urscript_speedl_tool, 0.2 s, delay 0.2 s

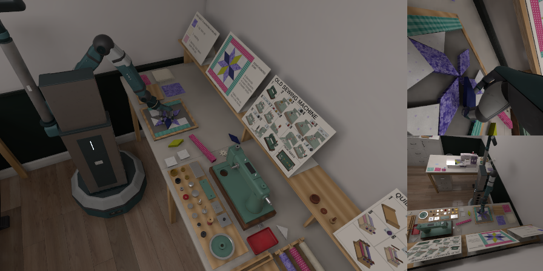R -148 1212 1168, 15 94 -31, 90 0 43, 23, tips 15 21 124, 15 74 125, 6 44 68. Base. Camera 1247, 5 75 66, 100 -7 0

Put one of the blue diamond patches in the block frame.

speedl(in_tool([0.000, 0.000, 0.000, 0.00, 0.00, 0.00]), a=5)
rq_move(181)
set_thumb([-0.002, -0.020, 0.001])
set_index([-0.001, 0.020, 0.001])
set_middle([0.000, 0.000, 0.000])
set_base([0.000, 0.000, 0.00])
